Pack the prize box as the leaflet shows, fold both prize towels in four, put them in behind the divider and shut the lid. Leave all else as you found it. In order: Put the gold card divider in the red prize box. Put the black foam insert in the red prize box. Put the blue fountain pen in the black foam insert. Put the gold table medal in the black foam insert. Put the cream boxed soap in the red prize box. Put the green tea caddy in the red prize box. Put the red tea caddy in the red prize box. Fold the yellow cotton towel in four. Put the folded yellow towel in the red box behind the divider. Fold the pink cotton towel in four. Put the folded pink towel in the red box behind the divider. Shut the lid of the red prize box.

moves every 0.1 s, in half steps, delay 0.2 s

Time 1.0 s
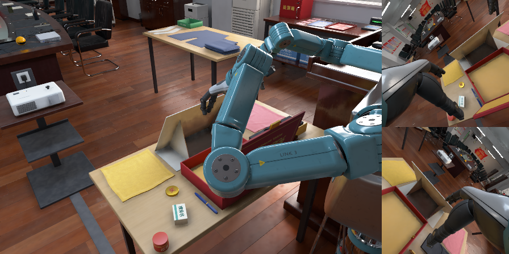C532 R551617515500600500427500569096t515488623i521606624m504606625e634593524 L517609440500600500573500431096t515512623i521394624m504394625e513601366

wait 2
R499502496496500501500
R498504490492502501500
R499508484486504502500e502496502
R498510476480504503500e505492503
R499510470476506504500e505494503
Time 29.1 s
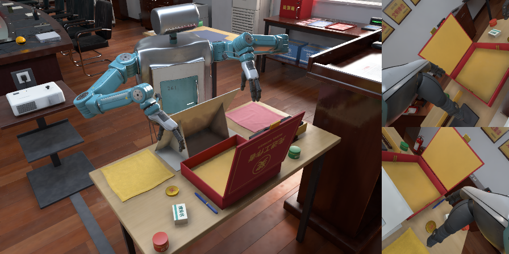C532 R471663483500600500580500440096t515488623i521606624m504606625e386635519 L556639538500600500468500595096t515512623i521394624m504394625e603609608

Le499484504
Re500500500 Le498472513
Le497464517
Le496468515
Le494466513
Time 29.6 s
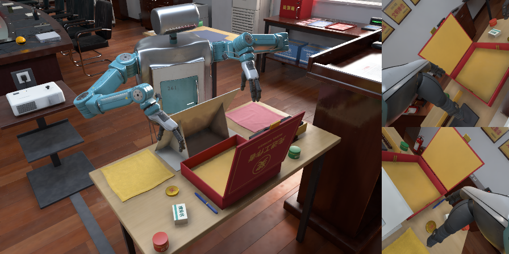C532 R471663483500600500580500440096t515488623i521606624m504606625e386635519 L556639538500600500468500595096t515512623i521394624m504394625e602604610

Le495466515
Le492466514
hold
Le497486505
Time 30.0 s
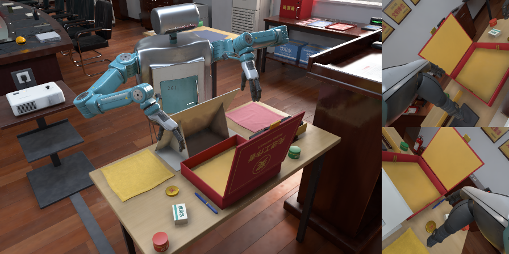C532 R471663483500600500580500440096t515488623i521606624m504606625e386635519 L556639538500600500468500595096t515512623i521394624m504394625e601597613

hold
hold
hold
hold
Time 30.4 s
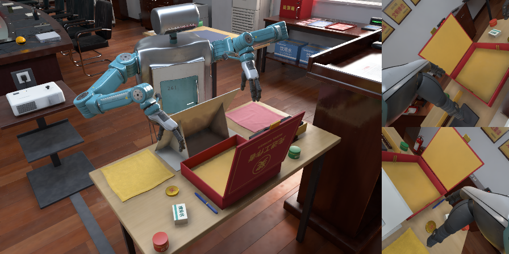C532 R471663483500600500580500440096t515488623i521606624m504606625e386635519 L556639538500600500468500595096t515512623i521394624m504394625e601595613

L516516501500496500500t500497501i500503501m500503500
L535534504500494500500t500492501i500508501m500509500
L554554505500490500500t500488501i500511501m500512500
L566564507500488500500t500488500i500512500m500512500
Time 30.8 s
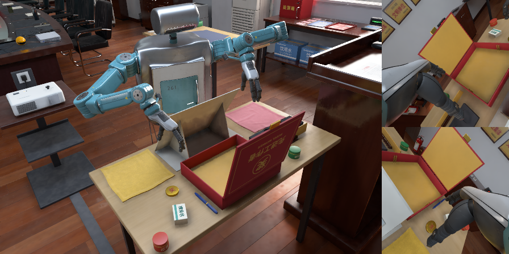C532 R471663483500600500580500440096t515488623i521606624m504606625e386635519 L558642538500600500467500594096t515510624i521396625m504396625e602598615

L572570508500486500500t500489500i500511500m500512500
L574570507500486500500t500488500i500511500m500512500
L574570505500486500500t500486500i500511500m500512500
L574570505500484498500t500488500i500511500m500512500
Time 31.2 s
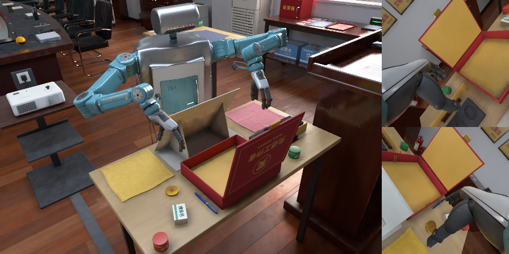C532 R471663483500600500580500440096t515488623i521606624m504606625e386635519 L572655540499600500459500591068t515495624i521412626m504412625e605608623

L574570505500484498500t500490500i500511500m500511500
L576570505500486500500t500497500i500503500m500501500
L576572505500486500500t501485497i500510498m500505499
L574572505498486498500t500498500i500502500m500502500
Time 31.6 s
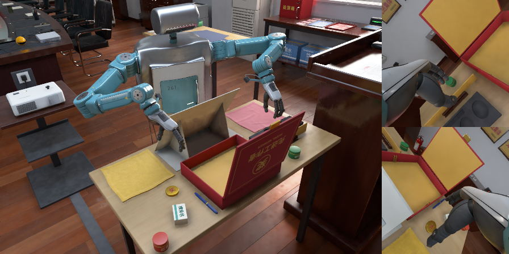C532 R471663483500600500580500440096t515488623i521606624m504606625e386635519 L587670541500600501449499586040t515481625i521426626m504426625e605615629

L564572505498488498500t500494499i500506499m500504499
L554568505500490500500t499504501i500498500m500501500
L533558502500494500500i500498500
L514546502
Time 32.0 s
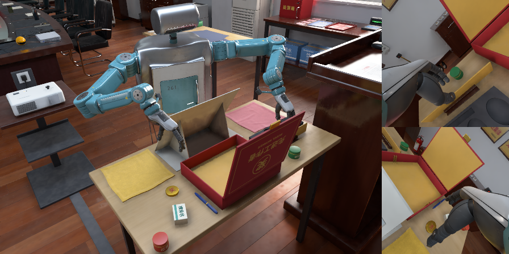C532 R471663483500600500580500440096t515488623i521606624m504606625e386635519 L602685542500600500441500581030t515475624i521431625m504429625e605618631

L502526502
L500508500500498500500t500501500
hold
hold
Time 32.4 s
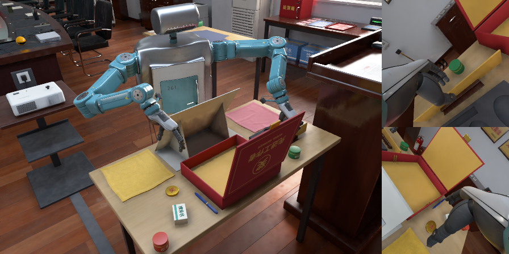C532 R471663483500600500580500440096t515488623i521606624m504606625e386635519 L605693542500600500440500580034t515477624i521428625m504429625e605619629

hold
L503516504
L503532508500502498500
L503540508
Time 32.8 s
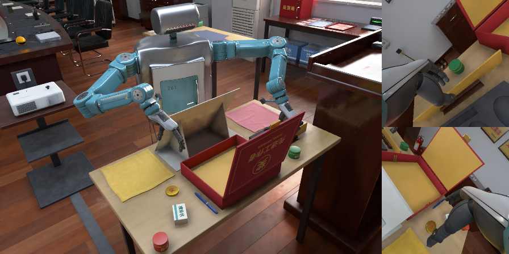C532 R471663483500600500580500440096t515488623i521606624m504606625e386635519 L605694542500600500439500579034t515478624i521428625m504429625e605620629

L501538504
L500524500
hold
hold
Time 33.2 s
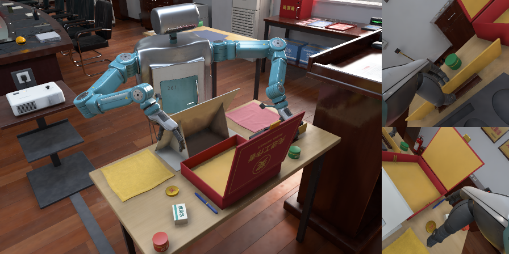C532 R471663483500600500580500440096t515488623i521606624m504606625e386635519 L606702543500600500440500580034t515478624i521428625m504429625e605621627

hold
Lt500495500i500504500m500504500
hold
Li500504500m500504500
Lt500496500i500504500m500504500
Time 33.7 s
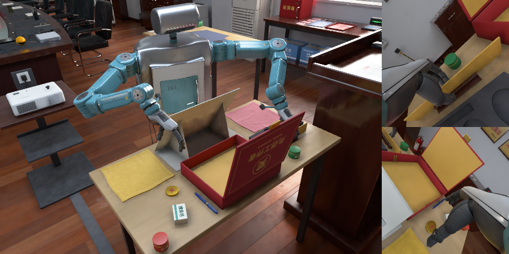C532 R471663483500600500580500440096t515488623i521606624m504606625e386635519 L606702543500600500440500580028t515475624i521431625m504432625e605621627

Lt500496500i500504500m500504500
Lt500496500i500504500m500504500
Lt500496500i500504500m500504500
Lt500496500i500504500m500504500
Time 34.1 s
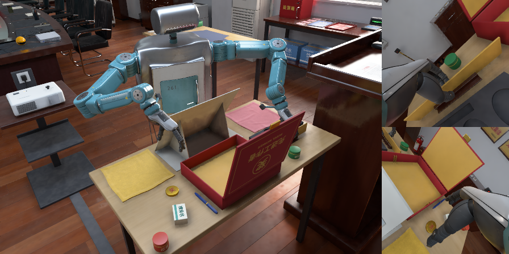C532 R471663483500600500580500440096t515488623i521606624m504606625e386635519 L606702543500600500440500580019t515470624i521436625m504436625e605621627

Lt500496500i500504500m500504500
Lt500496500i500504500m500504500
Lt500496500i500504500m500504500
Lt500496500i500504500m500504500
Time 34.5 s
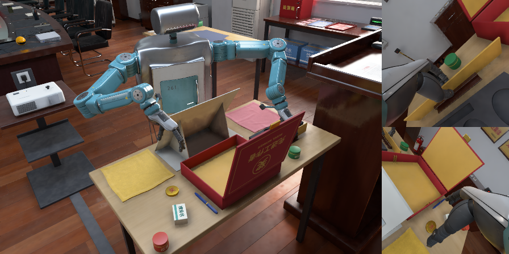C532 R471663483500600500580500440096t515488623i521606624m504606625e386635519 L606702543500600500440500580009t515465624i521441625m504441625e605621627

Lt500496500i500504500m500505500
Lt500496500i500505500m500505500
Lt500499500i500505500m500499500
Lt500496499i500502499m500501499
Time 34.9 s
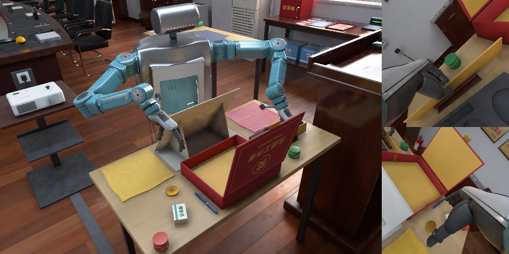C532 R471663483500600500580500440096t515488623i521606624m504606625e386635519 L606701543500600500440500580002t515462625i521445626m504445626e605621627

Lt501489496i499505497m500504498
Lt502482493i499510495m500506497
Lt502482492i499511495m500506497
Lt502483493m500507497
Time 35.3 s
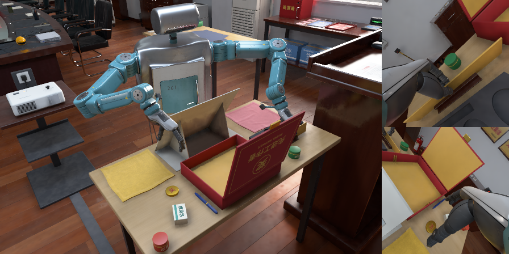C532 R471663483500600500580500440096t515488623i521606624m504606625e386635519 L606702543500600500440500580000t515460624i521446625m504445625e605621627

hold
hold
R496498503 L500486500m501506497
R493496507 L500472500
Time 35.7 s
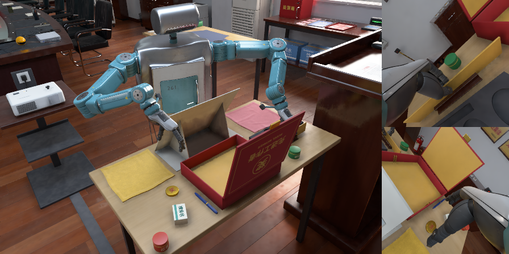C532 R471663483500600500580500440096t515488623i521606624m504606625e386635519 L606702543500600500440500580000t515460624i521446625m503446625e605621627

L500464500
L500458500
R500500500 L500438500
L500418500
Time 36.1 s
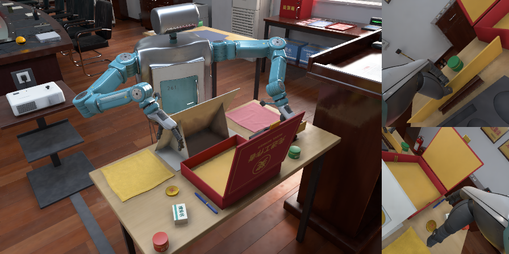C532 R470662484500600500580500440096t515488623i521606624m504606625e385635519 L606695543500600500440500580000t516460624i521446625m504446625e605620630

L491406497
L480406489
Re500502500 L455426473502500498500e502474467
L430452459e503466437
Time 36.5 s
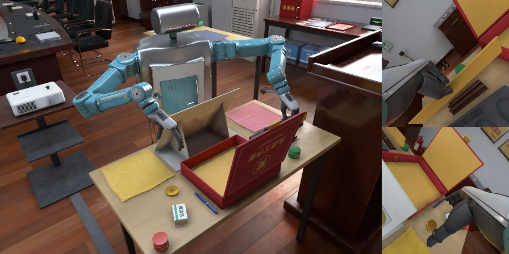C532 R470662484500600500580500440096t515488623i521606624m504606625e385635519 L604676542500600500440500580000t516460624i521446625m504446625e605618634

L414476450
L408492449502500500500
L406500449502500498500
L408500449502500498500
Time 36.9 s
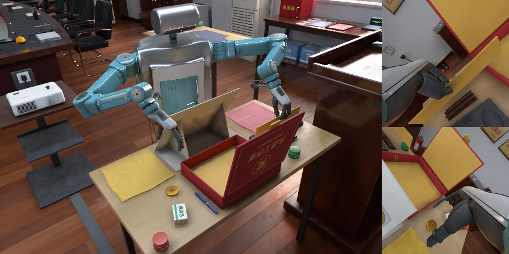C532 R470662484500600500580500440096t515488623i521606624m504606625e385635519 L587670533502600501440500580000t516460624i521446625m504446625e605611618

L408502447e470474398
L406502447t501484494
L406502449502500500500
L408504449
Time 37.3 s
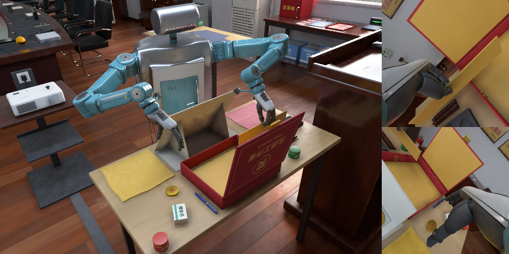C532 R470662484500600500580500440096t515488623i521606624m504606625e385635519 L568670522503600502440500580000t516460624i521446625m504446625e599606596

L410508449500500498500e439496407
L408512449500500498500e432500410
L410518449e427504417
L412524450
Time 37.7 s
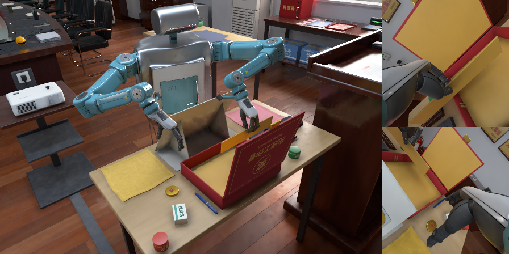C532 R470662484499600500580501440096t515488623i521606624m504606625e385635519 L548672511504600503440500580000t516460624i521446625m504446625e586606576

L417528454500502498500
L421530457
L444532469
L471534485500500500500
